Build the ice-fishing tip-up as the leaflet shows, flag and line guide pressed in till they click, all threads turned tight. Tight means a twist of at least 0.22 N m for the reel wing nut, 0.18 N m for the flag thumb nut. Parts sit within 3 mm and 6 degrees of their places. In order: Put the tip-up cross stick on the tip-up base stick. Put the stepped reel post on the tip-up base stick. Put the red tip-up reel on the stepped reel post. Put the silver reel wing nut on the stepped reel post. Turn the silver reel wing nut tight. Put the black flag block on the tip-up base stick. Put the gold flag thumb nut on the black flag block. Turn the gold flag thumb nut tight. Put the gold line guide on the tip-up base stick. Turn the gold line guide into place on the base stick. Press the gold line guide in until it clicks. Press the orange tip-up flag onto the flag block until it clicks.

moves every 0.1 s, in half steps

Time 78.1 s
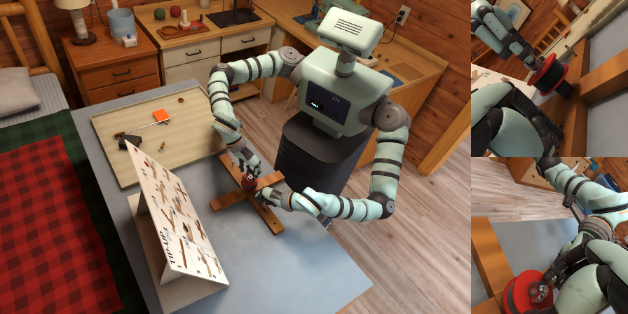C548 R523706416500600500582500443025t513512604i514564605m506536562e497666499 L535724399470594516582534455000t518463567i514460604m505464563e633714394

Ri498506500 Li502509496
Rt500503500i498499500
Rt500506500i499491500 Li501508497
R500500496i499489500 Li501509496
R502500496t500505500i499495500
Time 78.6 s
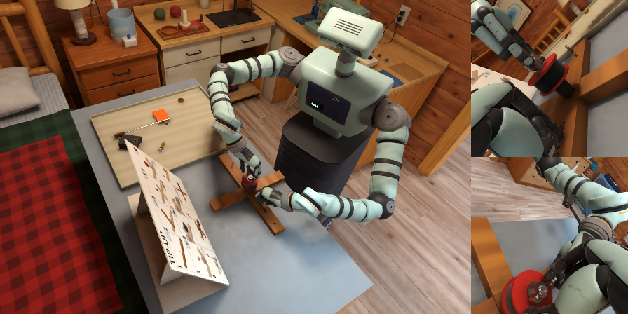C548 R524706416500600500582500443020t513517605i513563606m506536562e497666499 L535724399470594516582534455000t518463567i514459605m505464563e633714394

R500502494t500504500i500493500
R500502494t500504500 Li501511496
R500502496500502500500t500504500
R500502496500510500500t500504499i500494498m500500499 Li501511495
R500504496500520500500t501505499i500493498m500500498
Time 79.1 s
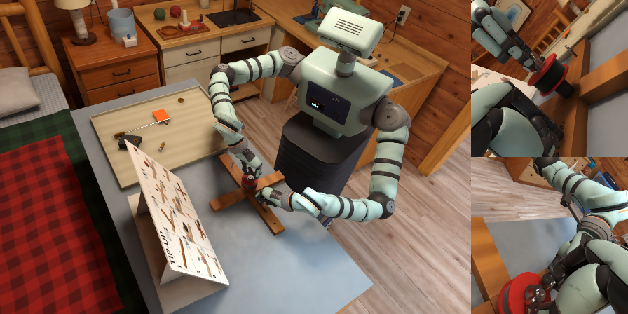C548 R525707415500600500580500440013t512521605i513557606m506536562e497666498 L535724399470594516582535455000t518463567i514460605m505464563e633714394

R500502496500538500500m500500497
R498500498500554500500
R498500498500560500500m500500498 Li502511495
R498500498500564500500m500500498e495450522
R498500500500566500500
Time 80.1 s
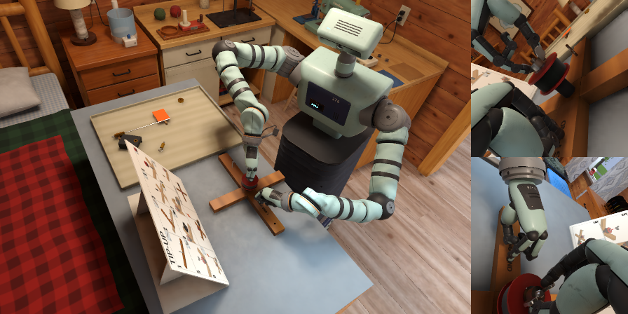C548 R525707414500600500483500401010t512523604i514554605m506536558e499645503 L535724399470594516582535455000t518463567i516460605m505464563e633714393

R498500500502566500500 Li501510496
R498500500502566500500
R498500500500564502500 Li501510496
R498500500500560502500
R498498502500548500500
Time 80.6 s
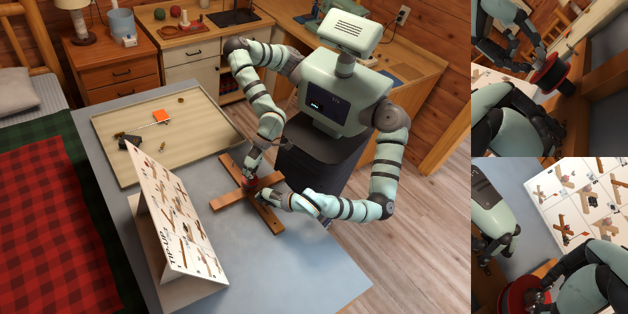C548 R525707414500600500430500428010t509522604i514553604m506536558e509636494 L535724399470594517582535455000t518463567i518460605m505464563e633714393

R498498502500532500500 Li498509496
R498500502500516500500 Li499510495
R498500502500506500500 Li499509496
Li503510495
hold
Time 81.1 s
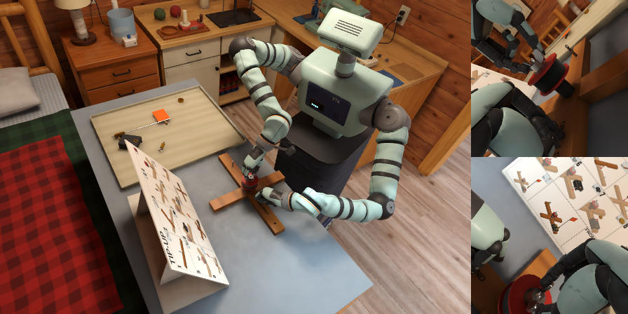C548 R525707414500600499420499439010t508522604i514553605m506536558e513635491 L535724399470594517582535455000t518463567i516462604m505464563e633714393

Li501509496
R498500502502508500500 Li501508496
R496500502502516500500
R498500502500526498500
R498500502500534498500
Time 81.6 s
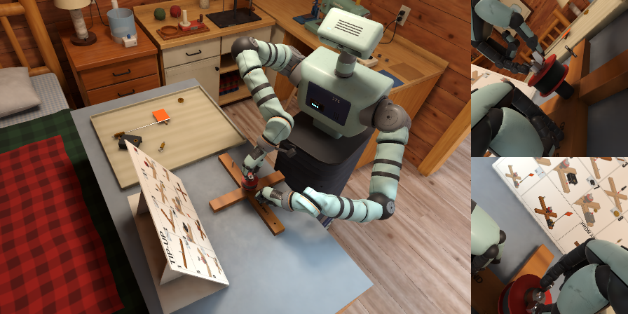C548 R525707414500600499414499449010t507522604i515553605m506536558e515634489 L535724400470594517582535455000t518463567i515461604m505464563e633714393

R498500502502530500500 Li502509495
R498500502502520500500
Li502509496
R498500502500504500500 Li501508497
Li501509497
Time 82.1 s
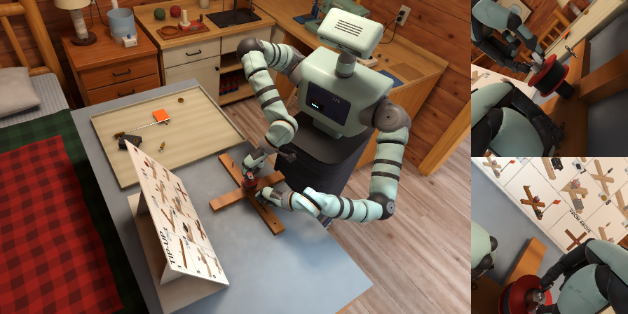C548 R525707414499600499407499462010t506522604i515553605m506536558e519633486 L535724400470594517582535455000t518463567i515461604m505464563e633714393

hold
R498500500500500500500 Li501508497
hold
Li501508497
Li502508496
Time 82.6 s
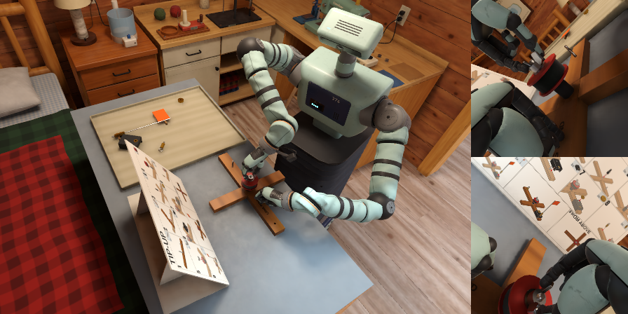C548 R524707414499600499408498462010t506522604i515553605m506536558e519633486 L535724399470594517582534455000t518463567i515462604m505464563e633714393

R498500500500500500500
Li500507497
Li498508496
Li499508496
Li501507497
hold
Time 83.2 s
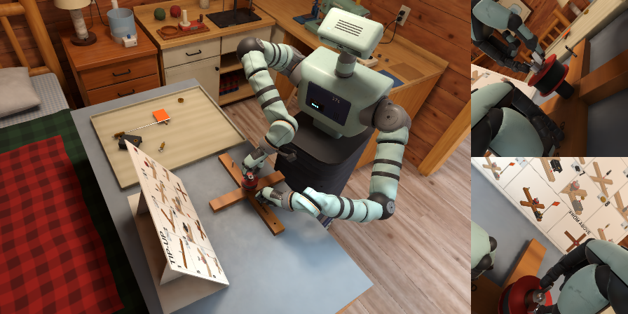C548 R524707414498600498408498461010t506521604i514552605m506536558e519633486 L535724399470594517582535455000t518463567i515462604m505464563e633714393

R498500500502498498500i499500500 Li501508497
R500500502502492498500t507502500i499502500m500500502 Li500506498
R500498502502484498500t507500501i499505501m500500504 Li500505498
R498494502502472498500t506498501i498506501m500500505
R498484500502468498500t506498501 L500522496
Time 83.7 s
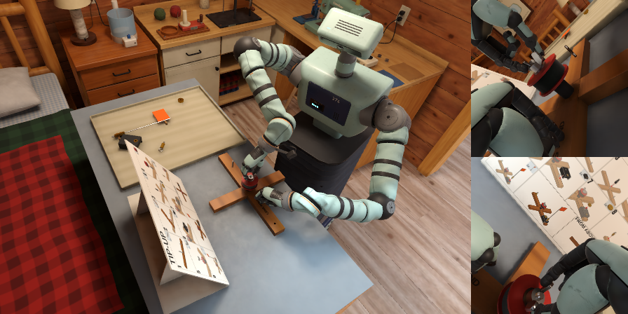C548 R525707414499600500414499449012t509521604i514555605m506536561e516634489 L535724399470594517582534455000t518463567i515462604m505464563e633714393

R498470500500474498500t506498500i498505500 L500516496
R500466500500484498500t505499500 L498504496
R502472498t502500500 L500488496i499505498
R502482498t499500500i500499500 L502468498i500504498
R504490502t498501500 L502446502i499501499
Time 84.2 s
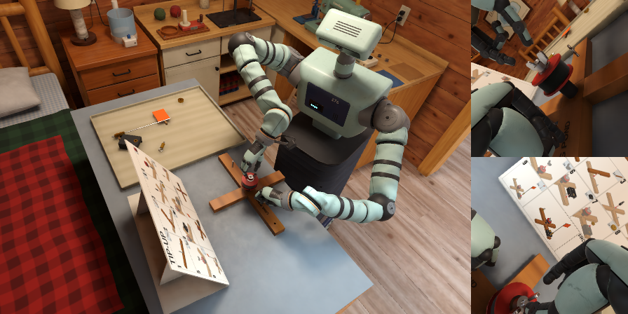C548 R524700414500600500421500439016t515519604i512560605m506536563e513631493 L535723398471594516583533455000t518463567i515464603m505464563e633712392

L504444504i499498501
L502460506
L500478504i499496502
L500490500
Li500498501
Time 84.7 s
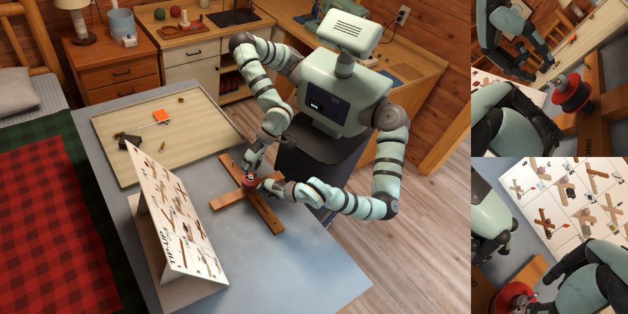C548 R524700414500600500421500439015t513520604i512559605m506536563e513631493 L535712399471594516583533455000t518463567i515461604m505464563e632707389

hold
hold
hold
L500498504
R500498506 L500496504
hold
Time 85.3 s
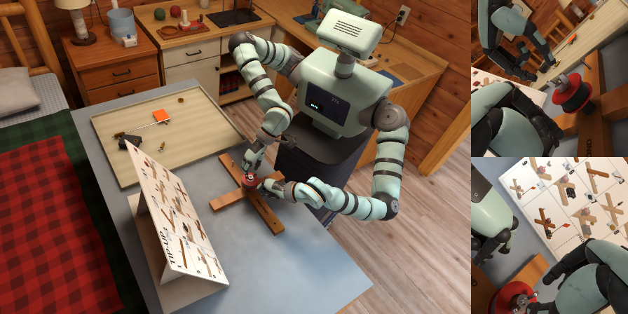C548 R524700414500600500421500439015t513520604i512559605m506536563e513631493 L535712399471594516583533455000t518463567i515460605m505464563e632707389

R502498504 L502498504
hold
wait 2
Rt500498501i500503501m499500502
Rt500490502i500512502m499502515
Rt500479501i502521501m498518533
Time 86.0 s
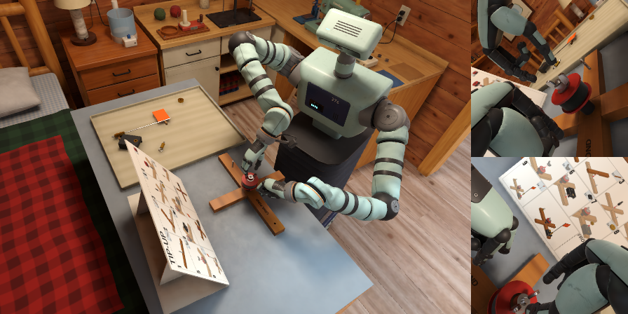C548 R525700414500600500421500439020t513517605i512563606m505536567e513631493 L535712399471594516583533455000t518463567i515460605m505464563e632707389

Rt500474499i505524499m498538539
Rt500478497i505518497m499545527
Ri506511498m502536511
Rm502522501
hold
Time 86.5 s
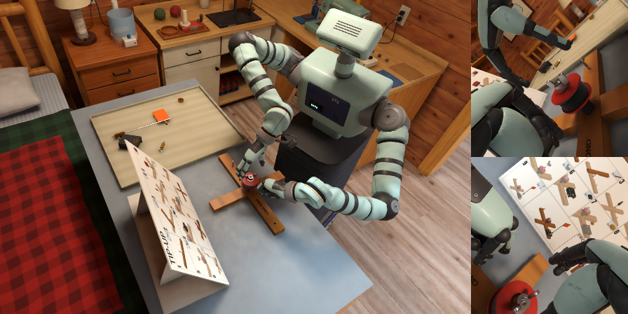C548 R525700414500600500421500439081t513490603i519589604m505585606e513631493 L535712399471594516583533455000t518463567i515460605m505464563e632707389

Rt500502500i501499500m501500499
R488492504500498502500t500504501i500496500 L510492494496498500500
R470486505500494504500t500505501m500496500 L522486483494494498500
R442478508502486506500t500508502m500499500 L543474465490490498500
R414474514502480510500t500502501i500505499m500499500 L563464450486486498500
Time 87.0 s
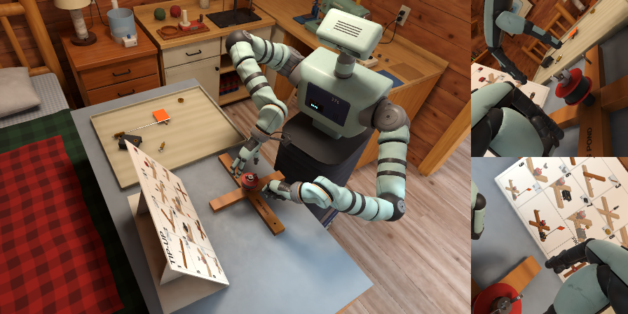C548 R517697415497600501425498434076t513495604i520581607m505585605e509632497 L541710394471595510585530457000t518463567i515460605m505464563e638704387

R393476519502476512500t500503501i500505499m500499500 L578458442484482496500
R385482527504474512500t500508501i500501500m500495500 L586456440482480494500e572462484
R381488533506474512500t500517501i500495501m500492500 L591454444482480492500e574458490
R383496539506472512500t500520501i500492502m500490501 L595454450482480492500
R387502545504472512500t500492498i500501499m500503500 L597452455482480490500
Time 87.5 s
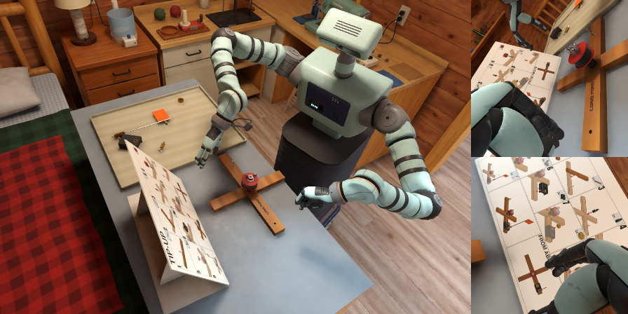C548 R485694422486599503444494417056t513510606i520580607m505577605e496639514 L565698377476597489593519470000t518463567i515460605m505464563e660693384

R389506551506474512500t500485498 L599452459484480488500
R393510555506474512500i500504498 L601450467484480488500
R396516559506474512500e481530546 L603450471484482488500e579442522
R398524565508474512500e485530542 L601454477486482488500e575446530
R404532568508474510500i501504498 L594456484488482488500e567450534
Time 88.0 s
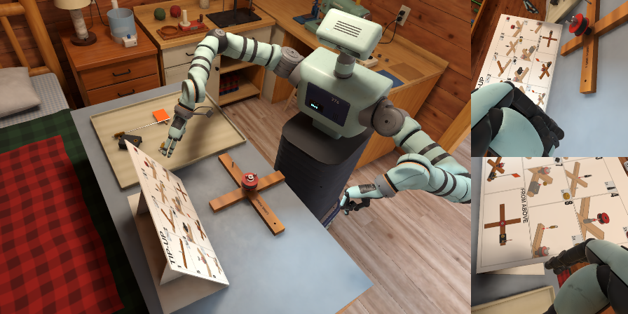C548 R455698437474597504467495406074t513496604i519580607m505583605e490648529 L593686367490595471599506485000t518463567i515460605m505464563e684676389

R412540568508474510500 L572464492490486490500e545462527
R422550564508474510500 L546478497494490492500e524476517
R443544549506480508500 L524488499
R465532533506488506500 L510494500
R484516518504494504500
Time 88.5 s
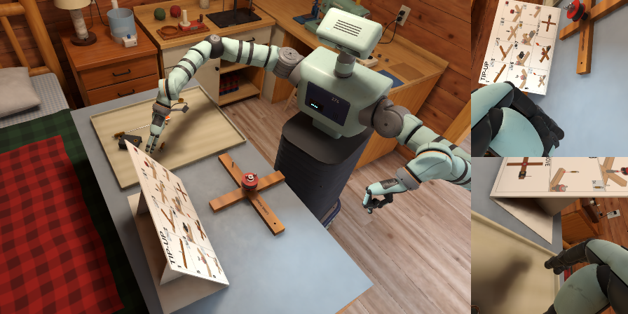C548 R436710452467594504487500401074t513495604i520580607m505583605e487658536 L604680366497594466600500493000t518463567i515460605m505464563e691671394

hold
hold
hold
hold
hold
hold
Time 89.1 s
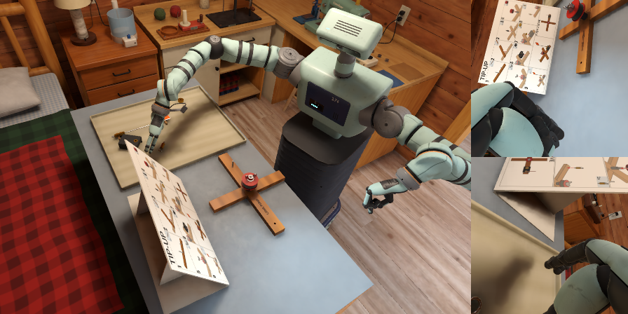C548 R435710452466594504488500401074t513495604i520580607m505583605e487658537 L604680365497594466600500493000t518463567i515460605m505464563e691671394

R504496500 L504496502
hold
hold
hold
B501497500
B504487500
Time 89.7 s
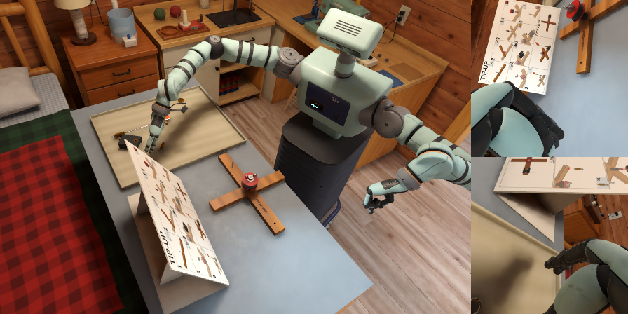C548 R435710452466594504488500401074t513495604i520580607m505583605e487658537 L605680365497594466600500493000t518463567i515460605m505464563e691671394

B508473500
L490494508498500498500 B512460500
R488506510 B514454500
B514455500
B512462500
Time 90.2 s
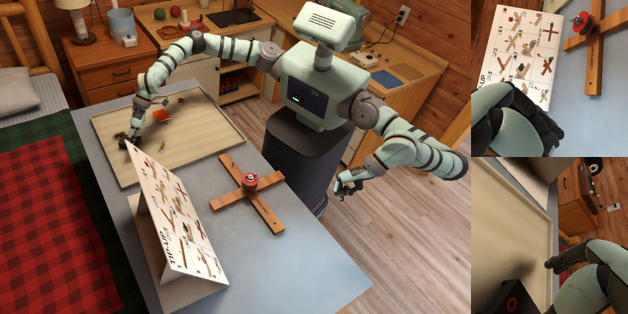C548 R414711463467594504487500401074t513495604i520580607m505583605e468658546 L583680376498594465600499493000t518463567i515460605m505464563e671670404

B508476500
B503491500
hold
hold
hold
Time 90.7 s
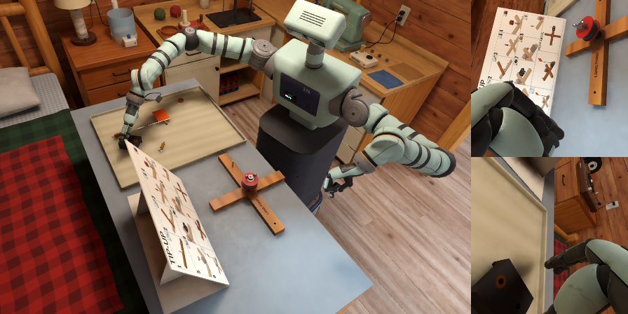C548 R411709464466594504488500401074t513495604i520580607m505583605e462658549 L580680378497594466600500493000t518463567i515460605m505464563e666671407

hold
hold
hold
hold
hold
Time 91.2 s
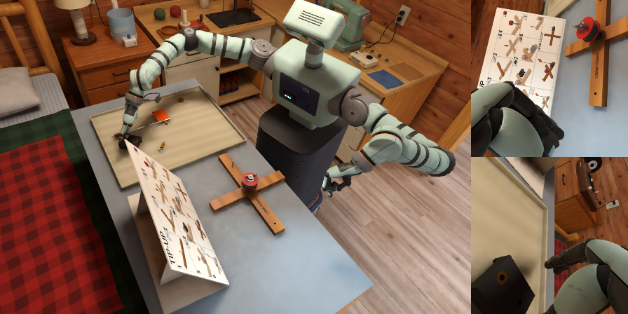C548 R410710465466594504488500401074t513495604i520580607m505583605e462658549 L579680378498594466600500493000t518463567i515460605m505464563e666671407

hold
R502510502t500504500m500496500
R502526502t500505500i500498498m500495500
R502542502t500505500i500497498m500495500
R502550502t500509501i500501500m500496500
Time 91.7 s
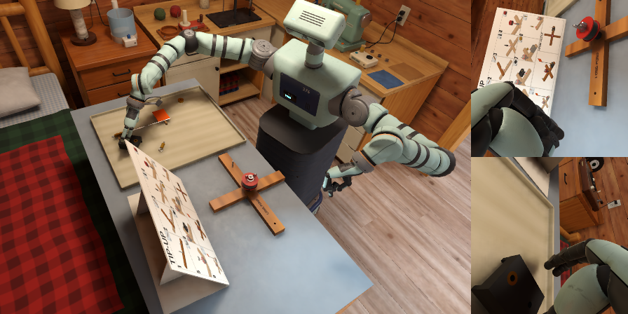C548 R410716465466594504488500401066t513500604i520578606m505579605e462660549 L579680378498594466600500493000t518463567i515460605m505464563e666671407

R504538502500502500500t500501500i500504499m500499500
R504522502t500502500i500500499m500499500
R502508502t500513500i500491500m500493500
Rt500498500i500501500m500501500
R502498502t500499500i500499500m500500499
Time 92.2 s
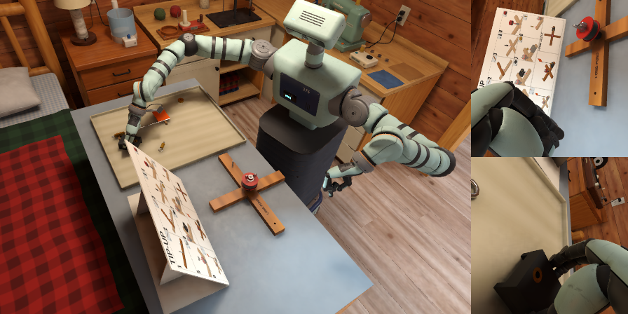C548 R410723465466594505487500401054t513509605i520576606m505574605e461663548 L579680378498594466600500493000t518463567i515460605m505464563e666671407

Rt500492499i500502499m500504500
Rt500499499m500497500
Rt500503500i500496500m500495501
Rt500505500i500495500m500495500
Rt500505500i500495500m500495500
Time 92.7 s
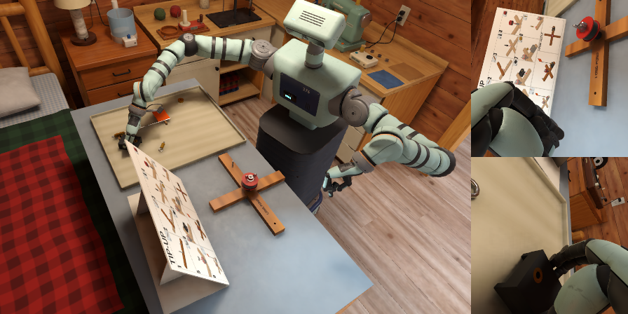C548 R410723465466594505487500401056t513506605i520575605m505573606e461663548 L579680378498594466600500493000t518463567i515460605m505464563e666671407

Rt500504500i500495500m500495500
Rt499500500i500495500m500499500
Rt500499500i500495500m500501500
Rt500504500i500499500m500498499
Rt501513499i500497500m500494499
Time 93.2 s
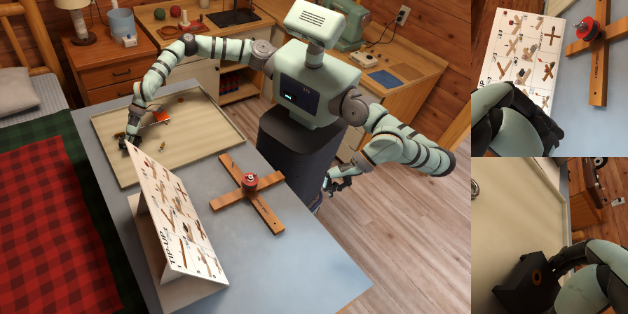C548 R410723465466594505487500401052t513506605i520570605m505571605e461663548 L579680378498594466600500493000t518463567i515460605m505464563e666671407

Rt501520498i499494500m500491499
Rt501519498i499492500m500491499
Rt501519497i499490499m500490498
Rm500489498
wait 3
R502494502
R502484502
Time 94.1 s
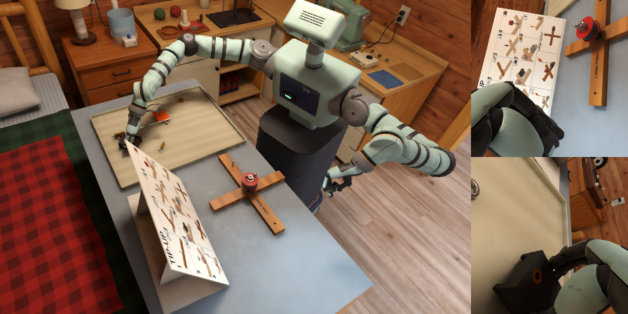C548 R410723465466594505487500401049t513508604i520570605m506570605e461663548 L579680378498594466600500493000t518463567i515460605m505464563e666671407

R502472500500498500500
R508454488500488500500
R517438474500478500500
R529434459500464500500
R544438443500450500500
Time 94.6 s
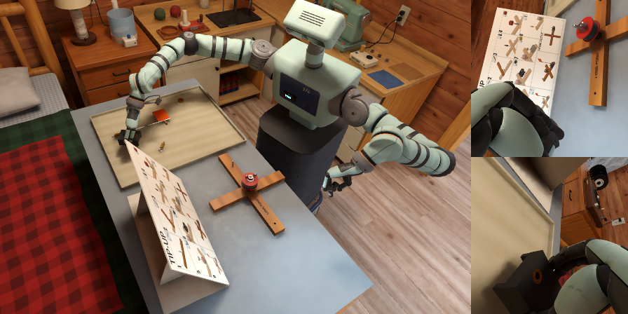C548 R414710459466594499504500400049t513508604i520570605m506570605e462661546 L579680378498594466600500493000t518463567i515460605m505464563e666671407

R560446438500444500500e505502450
R574454440500442500500e507500450
R585462444498440500500e507504452
R591470450498438500500e509508452
R597478459500438500500e511508454
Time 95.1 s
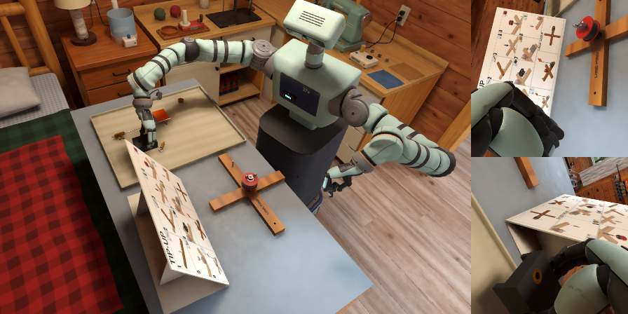C548 R435699442471594480557500418049t513508604i520570605m506570605e463661534 L579680378498594466600500493000t518463567i515460605m505464563e666671407

R601484467500440498500
R605488475500440498500
R604494483500440500500
R606500491502442500500e511526460
R606504499502442498500e511536460
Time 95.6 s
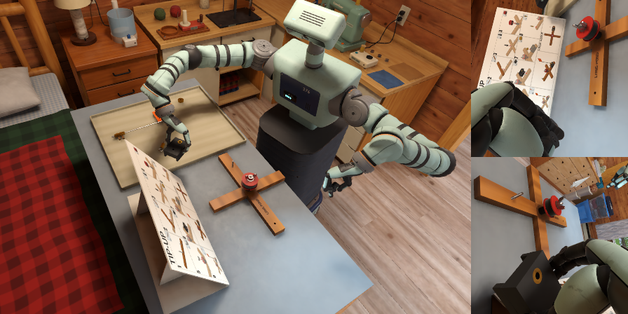C548 R464697434487594468593501463049t513508604i520570605m506570605e465665524 L579680378498594466600500493000t518463567i515460605m505464563e666671407

R606510507500440498500e511532464
R604516513500440500500
R601522521502442500500
R601526527502442498500
R595532533502442498500
